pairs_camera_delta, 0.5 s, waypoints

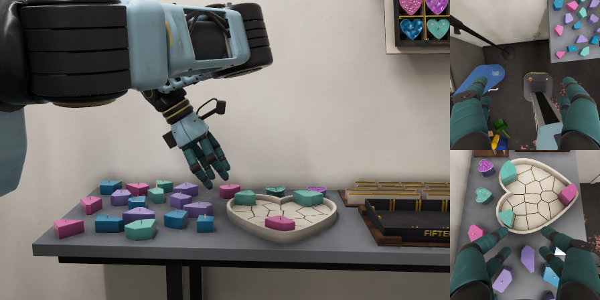R -17 48 980, 52 84 16, -6 22 -97, 49, tips 19 -33 131, 19 33 131, -19 31 131, -19 -32 131. L -519 -182 769, 5 91 40, 98 3 -19, 112, tips 19 66 131, 19 -66 131, -19 -66 131, -19 66 131. Base. Camera 1197, -1 -98 -22

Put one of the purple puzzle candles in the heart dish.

R: position x=-22 y=+22 z=+3 rotation rx=-0.4 ry=+0.0 rz=+0.4 grip=+1 thumb thumb_x=+0 thumb_y=+0 thumb_z=+0 index index_x=+0 index_y=+0 index_z=+0 middle middle_x=+0 middle_y=+0 middle_z=+0 ring ring_x=+0 ring_y=+0 ring_z=+0 | L: position x=+0 y=+0 z=+0 | base forward=+0 left=+0 turn_left=+0.0
